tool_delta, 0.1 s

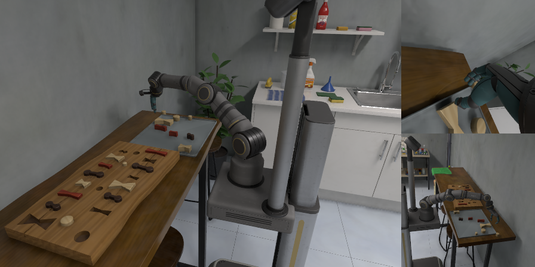R -248 506 1356, 0 100 0, -25 0 97, 42, tips 13 12 104, 20 66 105, 6 66 105. Base. Camera 580, 0 43 90, 100 -1 0

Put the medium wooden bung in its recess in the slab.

R500500500500500500501t500500500i500500500m500500500 B500458501
